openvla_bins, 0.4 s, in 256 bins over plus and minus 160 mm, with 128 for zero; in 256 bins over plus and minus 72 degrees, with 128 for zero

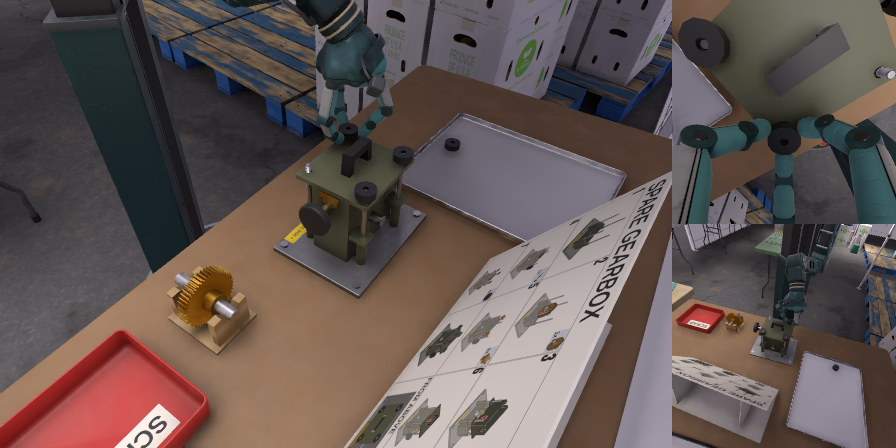R 20 -151 729, -1 70 71, -98 -14 12, 29, tips 0 -23 149, 20 12 151, -19 11 150. Base. Camera 571, 1 -71 -70

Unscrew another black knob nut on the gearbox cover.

128 128 128 127 157 156 22 128 128 128 127 127 128 129 127 128 128 128 128
